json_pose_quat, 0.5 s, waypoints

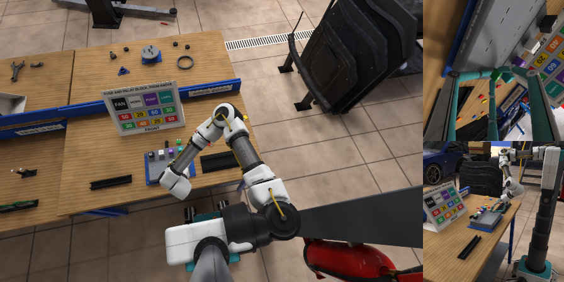R 410 90 68, 67 0 -74, 74 2 67, 22, tips 0 -12 197, 19 7 198, -18 7 198. Base. Camera 35 -13 1132, 40 -7 -91, -18 -98 0
{"arm": {"position": [0.410, 0.090, 0.068], "rotation": [0.258, 0.651, 0.668, 0.254], "gripper": 0.022, "thumb": [0.000, -0.012, 0.197], "index": [0.019, 0.007, 0.198], "middle": [-0.018, 0.007, 0.198]}, "base": [0.000, 0.000, 0.000]}

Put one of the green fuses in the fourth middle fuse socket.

{"arm": {"position": [0.409, 0.090, 0.079], "rotation": [0.258, 0.651, 0.668, 0.252], "gripper": 0.051, "thumb": [0.000, -0.037, 0.201], "index": [0.027, 0.016, 0.199], "middle": [-0.026, 0.015, 0.200]}}
